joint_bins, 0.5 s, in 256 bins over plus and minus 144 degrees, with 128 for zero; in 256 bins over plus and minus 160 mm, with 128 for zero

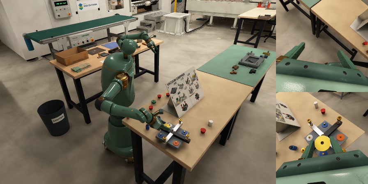R joints 97 110 -87 96 -71 61 -66, 425 -586 138, 69 29 -66, 38 -92 0, 51. L joints 71 123 -36 129 -85 75 -14, 369 435 277, 61 -10 -79, -17 -99 0, 110. Torso joints 256. Base. Camera 346 -1427 953, -9 83 -55, 100 8 -5

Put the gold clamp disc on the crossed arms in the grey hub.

128 128 126 128 129 126 128 95 128 128 128 128 128 128 128 255 128 128 128 128
